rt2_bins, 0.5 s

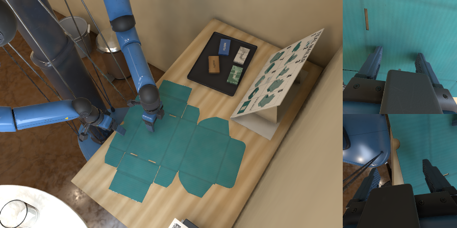R 179 -127 831, 26 18 -95, 96 3 27, 90. L 321 -15 821, 1 0 -100, 3 -100 0, 70. Base. Camera 667 -453 1912, -24 41 -88, 90 44 -4

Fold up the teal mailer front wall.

0 126 123 144 115 138 128 92 115 139 147 125 123 89 5 128 128 128
